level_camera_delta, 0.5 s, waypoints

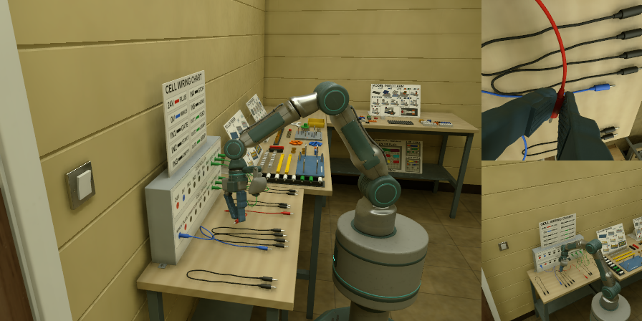R -2 631 1143, 7 94 -34, 79 -26 -56, 8. Base. Camera 716, 0 34 94, 100 0 0

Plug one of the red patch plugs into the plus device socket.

R442494459505574504496 B500500500
